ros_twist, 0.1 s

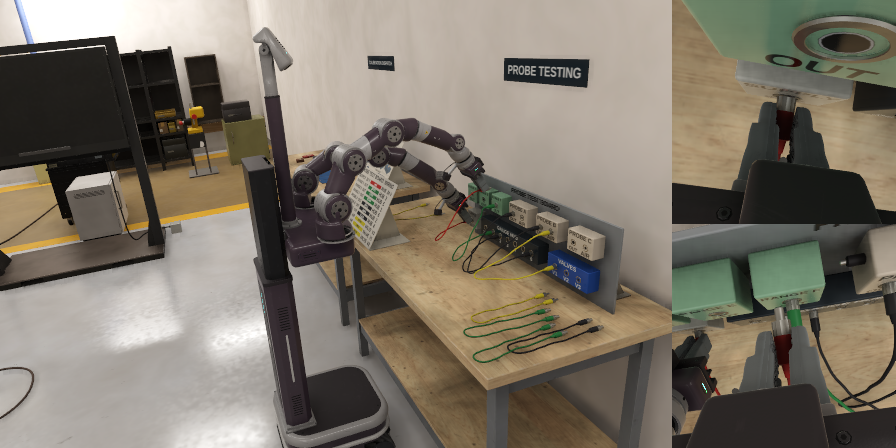R 664 -131 281, 55 0 -84, 1 -100 0, 13. L 693 30 94, 54 0 -84, 0 -100 0, 13. Base. Camera -334 -1690 867, 24 90 -35, 95 -29 -10

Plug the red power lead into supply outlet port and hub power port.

right_twist: {linear: {x: 0.000, y: 0.000, z: 0.000}, angular: {x: 0.00, y: 0.00, z: 0.00}}
right_gripper: {position: 0.000}
left_twist: {linear: {x: -0.004, y: -0.002, z: 0.008}, angular: {x: 0.02, y: 0.02, z: 0.04}}
left_gripper: {position: 0.028}
cmd_vel: {linear: {x: 0.000, y: 0.000}, angular: {z: 0.00}}
